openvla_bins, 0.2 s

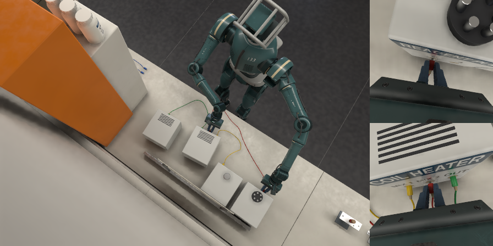R 168 56 1708, -23 72 65, -88 -44 18, 12. L 492 421 1581, -24 63 74, -81 -55 20, 13. Base. Camera 1711, -5 -29 -96

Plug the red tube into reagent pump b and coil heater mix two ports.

126 131 127 128 128 128 0 126 131 127 128 128 128 1 128 128 128
